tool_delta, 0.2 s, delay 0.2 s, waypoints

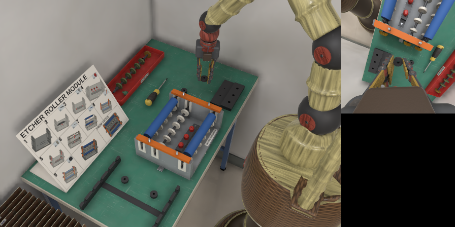R 147 1055 1101, 0 100 1, -100 0 7, 27. Base. Camera 1232, 0 76 65, 100 0 0

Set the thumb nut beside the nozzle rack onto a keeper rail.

R525495491500501484491 B500500500
